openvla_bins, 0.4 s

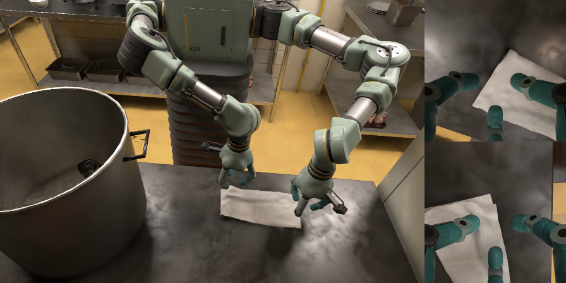R 63 116 800, -3 72 70, 71 -47 52, 40, tips 0 -28 147, 25 15 146, -24 14 146. L 255 180 739, -3 72 70, -60 54 -58, 40, tips 0 28 147, 25 -14 146, -25 -14 146. Camera 693, 3 -72 -70

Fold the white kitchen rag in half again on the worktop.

134 128 137 126 165 163 72 128 128 128 128 128 128 128 128 128 128 128 128 128 128 128 73 128 128 128 128 128 128 128 128 128
